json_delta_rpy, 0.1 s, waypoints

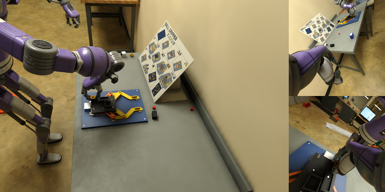R 424 -303 896, 0 -1 -100, -100 8 0, 18, tips 15 31 124, 24 63 125, 6 65 125, -10 40 61. L 326 311 957, -1 0 -100, -70 72 1, 17, tips 17 -25 107, 17 -69 108, 6 -44 74, -10 -40 66. Base. Camera 454 -982 1575, 23 68 -70, 97 -22 10

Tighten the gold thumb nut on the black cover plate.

{"right": {"position": {"x": 0.0, "y": -0.1, "z": -0.3}, "rotation": {"roll": 0.5, "pitch": 0.0, "yaw": -49.0}, "grip": 0.04, "thumb": {"thumb_x": 2.1, "thumb_y": 17.5, "thumb_z": -5.4}, "index": {"index_x": -1.0, "index_y": -7.5, "index_z": -2.0}, "middle": {"middle_x": 0.1, "middle_y": -10.7, "middle_z": -3.5}, "ring": {"ring_x": 0.0, "ring_y": 1.0, "ring_z": -4.0}}, "left": {"position": {"x": 0.8, "y": 0.0, "z": -0.3}, "rotation": {"roll": 0.0, "pitch": 0.0, "yaw": -0.3}, "grip": 0.18, "thumb": {"thumb_x": 0.1, "thumb_y": 0.5, "thumb_z": 0.0}, "index": {"index_x": 0.6, "index_y": -0.9, "index_z": -0.2}, "middle": {"middle_x": 0.0, "middle_y": -0.4, "middle_z": 0.0}, "ring": {"ring_x": 0.0, "ring_y": -0.3, "ring_z": -0.5}}, "base": {"forward": 0.5, "left": 0.7, "turn_left": 0.0}}
